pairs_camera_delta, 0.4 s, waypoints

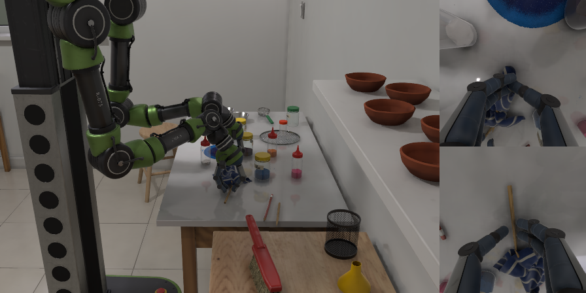R 33 137 1546, 1 93 37, -98 -7 21, 13, tips 0 -15 145, 12 14 147, -12 14 146. L 44 52 1733, 1 93 37, 97 -9 21, 0, tips 0 2 141, 12 -3 143, -12 -7 145. Base. Camera 728, -1 -93 -37

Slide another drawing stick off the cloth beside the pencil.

R: position x=+0 y=+12 z=+5 grip=+1 thumb thumb_x=+0 thumb_y=+1 thumb_z=+0 index index_x=+0 index_y=+0 index_z=+0 middle middle_x=+0 middle_y=+0 middle_z=+0 | L: position x=+0 y=+0 z=+0 thumb thumb_x=+0 thumb_y=-12 thumb_z=-6 index index_x=+0 index_y=+9 index_z=-4 middle middle_x=+0 middle_y=+15 middle_z=-7 | base forward=+0 left=+0 turn_left=+0.0
